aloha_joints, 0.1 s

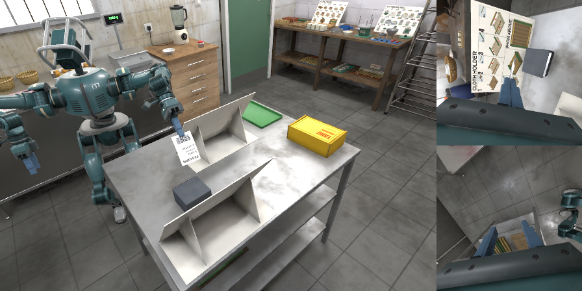R joints 127 49 -121 106 -78 72 -42, 490 -231 980, 25 2 -97, -97 -7 -25, 52. L joints 115 34 -108 48 -90 60 -64, 730 359 1121, 70 11 -71, -70 -12 -71, 0. Torso joints 317. Base. Camera 1508 239 1634, -76 26 -60, 36 93 -6
[2.013, 0.586, -1.879, 0.843, -1.577, 1.051, -1.119, 0.00, 2.214, 0.848, -2.112, 1.853, -1.369, 1.259, -0.737, 0.47, 0.317, 0.000, 0.000, 0.000]

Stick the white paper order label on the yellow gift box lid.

[2.061, 0.712, -1.816, 0.893, -1.499, 1.097, -1.341, 0.00, 2.214, 0.848, -2.111, 1.853, -1.369, 1.259, -0.737, 0.47, 0.317, 0.000, 0.000, 0.000]
